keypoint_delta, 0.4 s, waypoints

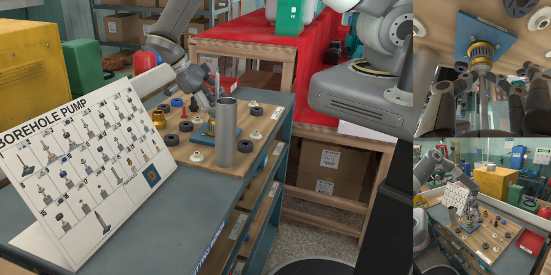R 28 432 1013, 57 82 3, 5 -7 100, 15, tips 0 -20 176, 30 95 176, 0 18 177, -30 95 176. Base. Camera 546, 0 47 88, 100 0 0

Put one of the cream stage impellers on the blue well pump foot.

R500502500499500495500500504t500498500i500505498m500502500r500505498 B500500500
